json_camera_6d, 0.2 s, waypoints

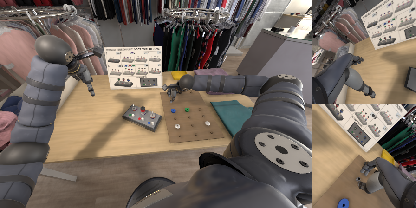R 105 -42 698, 0 67 74, -24 -72 65, 27, tips 15 26 124, 24 68 126, 6 68 125, -10 40 66, -21 39 59. L -305 -84 490, 0 67 74, 47 65 -59, 96, tips 15 12 123, 21 -106 124, 4 -106 125, -13 -107 122, -28 -104 102. Base. Camera 543, 0 -67 -74
{"right": {"position": [0.105, -0.042, 0.698], "rotation": [-0.971, 0.177, -0.163, -0.241, -0.718, 0.653], "gripper": 0.027, "thumb": [0.015, 0.026, 0.124], "index": [0.024, 0.068, 0.126], "middle": [0.006, 0.068, 0.125], "ring": [-0.010, 0.040, 0.066], "little": [-0.021, 0.039, 0.059]}, "left": {"position": [-0.305, -0.084, 0.490], "rotation": [0.881, -0.349, 0.318, 0.472, 0.651, -0.594], "gripper": 0.096, "thumb": [0.015, 0.012, 0.123], "index": [0.021, -0.106, 0.124], "middle": [0.004, -0.106, 0.125], "ring": [-0.013, -0.107, 0.122], "little": [-0.028, -0.104, 0.102]}, "base": [0.000, 0.000, 0.000]}

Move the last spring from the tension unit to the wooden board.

{"right": {"position": [0.068, -0.060, 0.658], "rotation": [-0.969, 0.183, -0.166, -0.247, -0.717, 0.652], "gripper": 0.027, "thumb": [0.015, 0.026, 0.124], "index": [0.024, 0.068, 0.126], "middle": [0.006, 0.067, 0.125], "ring": [-0.010, 0.040, 0.066], "little": [-0.021, 0.039, 0.059]}, "left": {"position": [-0.305, -0.084, 0.489], "rotation": [0.881, -0.349, 0.318, 0.472, 0.651, -0.594], "gripper": 0.096, "thumb": [0.015, 0.012, 0.123], "index": [0.021, -0.106, 0.124], "middle": [0.004, -0.106, 0.125], "ring": [-0.013, -0.107, 0.122], "little": [-0.028, -0.104, 0.102]}, "base": [0.001, 0.000, 0.000]}
